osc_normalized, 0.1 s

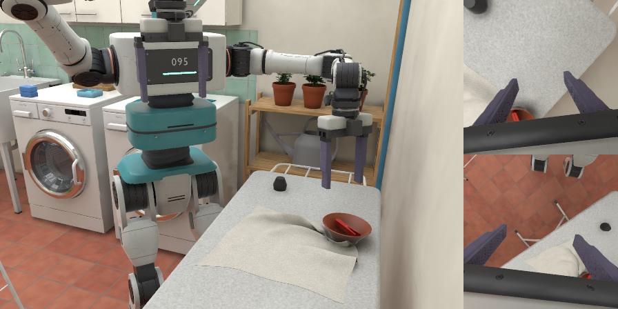R 363 -83 1166, 0 0 -100, 0 100 0, 128. L 538 294 952, 11 -1 -99, 5 100 0, 87. Camera 1225 -338 1345, -85 40 -35, 42 91 1

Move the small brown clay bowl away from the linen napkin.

[0.000, 0.000, 0.000, 0.000, 0.000, 0.000, -1.00, 0.112, -0.085, 0.002, 0.000, 0.000, 0.000, -1.00]
